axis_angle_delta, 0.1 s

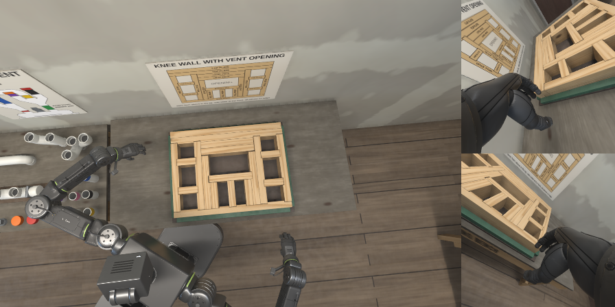R 384 -425 250, 0 0 -100, 88 48 0, 48, tips 13 9 104, 18 69 106, 4 70 105, -11 70 102, -23 72 92. L 389 386 245, 1 -1 -100, -86 51 -1, 49, tips 13 -9 104, 18 -70 106, 3 -70 105, -11 -70 102, -23 -71 92. Base. Camera 420 -136 1460, 17 11 -98, 51 -86 0

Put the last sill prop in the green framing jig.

right position: 0.0 0.0 0.0; rotation: -0.98 0.21 0.03 0.1; gripper: 4.8; thumb: 0.0 0.0 0.0; index: 0.0 0.1 0.0; middle: 0.0 0.0 0.0
left position: -0.5 3.2 0.5; rotation: 0.20 0.13 0.97 1.7; gripper: 4.9; thumb: 0.0 0.0 0.0; index: 0.0 0.0 0.0; middle: 0.0 -0.1 0.0; ring: 0.0 -0.1 0.0; little: 0.0 0.0 0.0
base: 0.0 0.0 0.0
